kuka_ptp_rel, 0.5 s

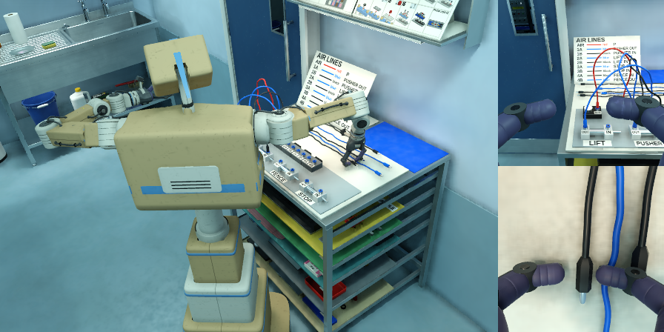R joints 87 61 -120 63 -52 17 150, 397 -551 15, 11 8 -99, 61 -79 0, 25, tips 0 -22 130, 0 20 130. L joints 59 75 -60 123 -9 3 173, 476 203 375, 64 -76 -9, -76 -64 1, 40, tips 0 29 130, 0 -28 130. Torso joints 581. Base. Camera -1179 -370 1157, 80 14 -58, 9 -99 -10

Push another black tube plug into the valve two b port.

R: PTP_REL {A1 -2.23, A2 2.89, A3 5.73, A4 5.46, A5 -2.37, A6 -4.90, A7 0.52}
R: GRIP(3.5)
R: SET_thumb({thumb_x 0.0, thumb_y 8.8, thumb_z -4.2})
R: SET_index({index_x 0.0, index_y -13.6, index_z -6.6})
L: PTP_REL {A1 0.03, A2 -0.04, A3 0.01, A4 -0.06, A5 -0.05, A6 0.02, A7 0.02}
L: GRIP(40.3)
